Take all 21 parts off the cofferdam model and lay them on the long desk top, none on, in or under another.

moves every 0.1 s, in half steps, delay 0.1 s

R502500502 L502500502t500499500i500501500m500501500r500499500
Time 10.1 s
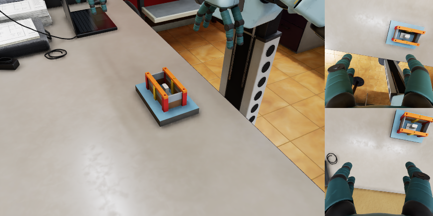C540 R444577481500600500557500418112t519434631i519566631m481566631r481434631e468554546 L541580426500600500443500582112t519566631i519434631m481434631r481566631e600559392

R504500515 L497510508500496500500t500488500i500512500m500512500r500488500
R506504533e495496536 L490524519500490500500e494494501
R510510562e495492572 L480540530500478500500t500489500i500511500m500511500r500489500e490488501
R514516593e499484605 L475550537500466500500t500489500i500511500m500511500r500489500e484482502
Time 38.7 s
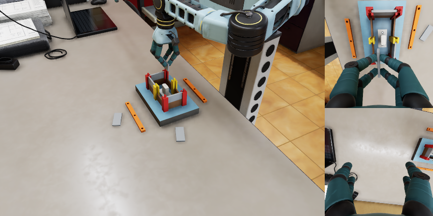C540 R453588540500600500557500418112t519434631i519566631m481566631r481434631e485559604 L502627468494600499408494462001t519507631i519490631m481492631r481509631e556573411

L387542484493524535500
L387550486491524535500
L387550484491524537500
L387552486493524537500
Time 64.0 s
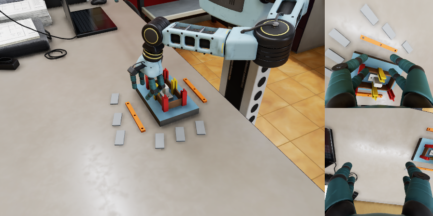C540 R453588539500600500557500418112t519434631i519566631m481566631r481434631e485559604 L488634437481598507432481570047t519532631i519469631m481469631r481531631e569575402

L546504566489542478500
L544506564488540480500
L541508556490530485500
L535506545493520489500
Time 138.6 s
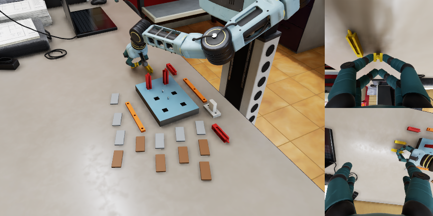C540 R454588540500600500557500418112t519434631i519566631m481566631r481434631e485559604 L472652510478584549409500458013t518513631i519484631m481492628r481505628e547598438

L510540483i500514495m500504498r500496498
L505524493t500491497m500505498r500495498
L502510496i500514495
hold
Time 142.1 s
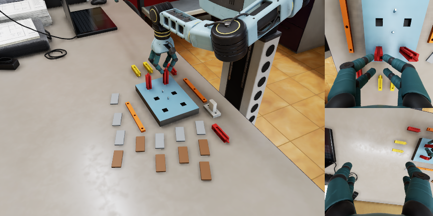C540 R453588540500600500557500418112t519434631i519566631m481566631r481434631e485559604 L503643482501600500409501458016t518515631i519483631m481486631r481517631e549583422

Lt500495498i500506497m500507497r500494498
Lt500491496i500512494m500513494r500489495
Lt500490496i500515494m500514494r500487495
L502496498t500490496i500515494m500511495r500490495
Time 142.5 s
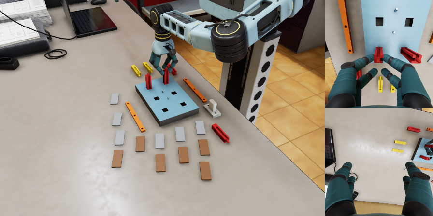C540 R453588540500600500557500418112t519434631i519566631m481566631r481434631e485559604 L504645482500600500409500458013t518513631i519484631m481492629r481511630e550584422

L502482498i500515494m500507497
L500464500
L494442501504500502500
L481428506508500503500
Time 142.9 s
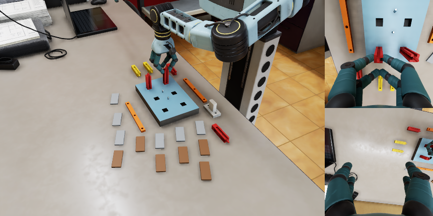C540 R453588540500600500557500418112t519434631i519566631m481566631r481434631e485559604 L503642482500600500409500458012t518513631i519485631m481496628r481508628e549583421

L448442515517500508500
L414468527527500511500
L389496534536500517500
L378514537540500519500
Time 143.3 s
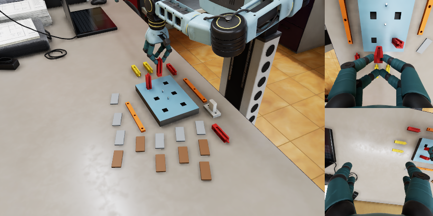C540 R454588540500600500557500418112t519434631i519566631m481566631r481434631e485559604 L495632485497600509409500458012t518513631i519485631m481496628r481508628e547580423

L374522536542500521500
L376528537540500521500
L381536535540498521500
L391546532538498521500
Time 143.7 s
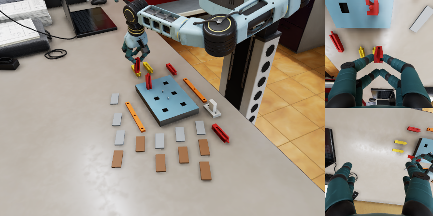C540 R453588540500600500557500418112t519434631i519566631m481566631r481434631e485559604 L473635492488594532409502459012t518513630i519485631m481496628r481508628e544585432

L420558524528498518500
L454566510516498514500
L490562487507498509500
L510554467
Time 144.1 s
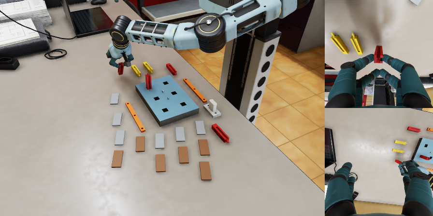C540 R453589540500600500557500418112t519434631i519566631m481566631r481434631e485559604 L457644497480585549409502459012t518513630i519485631m481496628r481508628e541589445

L520554456
L519556460
L516552472
L510544483
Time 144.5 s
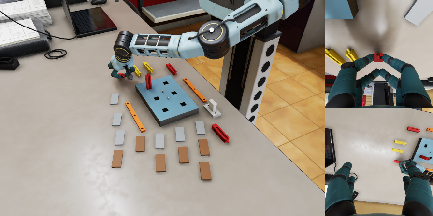C540 R454588539500600500557500418112t519434631i519566631m481566631r481434631e485559604 L459654491478584549409500459012t518513630i519485631m481496628r481508628e544594442

L507526493
hold
hold
L504498499
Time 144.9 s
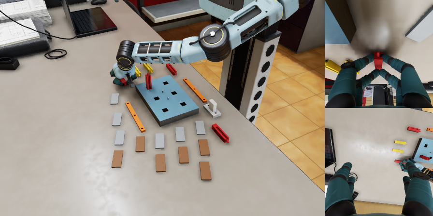C540 R453588540500600500557500418112t519434631i519566631m481566631r481434631e485559604 L460660489478584549409500459011t518512630i519485631m481496628r481508628e545596443

hold
hold
L502500500t500494498i500512496m500505498r500495498
Lt500498499i500504499m500502499r500498499
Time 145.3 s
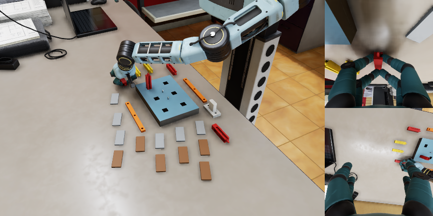C540 R453588540500600500557500418112t519434631i519566631m481566631r481434631e485559604 L460660489478584549409500459011t518512630i519485631m481496628r481508628e545596442

L502498500t500501500i500499500m500499500r500501500
L504492501t500503500i500496500m500497500r500503500
L504478501t500505500i500494500m500495500r500505500
L504458499t500510500i500490500m500486502r500510502
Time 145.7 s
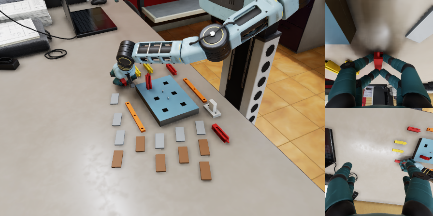C540 R453588540500600500557500418112t519434631i519566631m481566631r481434631e485559604 L460660489478584549409500459015t518514631i519483631m481495628r481510628e545596442

L509432495492500497500t500508500i500492500m500486502r500510502
L517414492481500492500i500497500m500488502r500509502
L534408484470500486500i500501500m500492501
L551414476462500481500m500495501r500504501
